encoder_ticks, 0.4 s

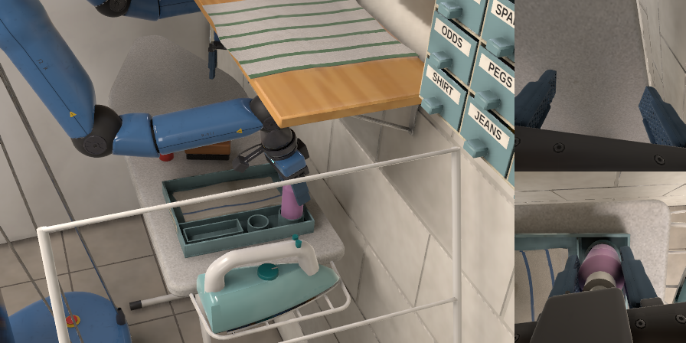R joints 9 17 84 7 -83 -20, 605 -272 972, 32 7 -95, 20 -98 0, 45. L joints 10 34 57 12 -98 -125, 598 258 961, -11 -22 -97, 90 -44 0, 94. Torso joints 831. Base. Camera 194 -1385 1890, 23 77 -59, 96 -27 2
2149,2241,3005,2125,1098,1817,45,2157,2430,2693,2179,928,631,94,831,0,0,2048

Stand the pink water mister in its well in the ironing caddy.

2149,2240,2992,2125,1113,1816,35,2157,2430,2693,2179,928,631,94,831,0,0,2048
